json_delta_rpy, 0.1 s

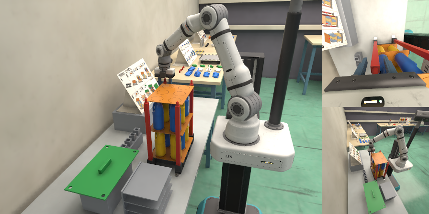R -186 -446 351, 0 0 -100, 0 100 0, 48. Base. Camera 1071 -20 868, -85 -31 -43, -32 95 -5

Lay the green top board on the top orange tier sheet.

{"arm": {"position": {"x": -0.5, "y": -0.2, "z": 7.3}}}
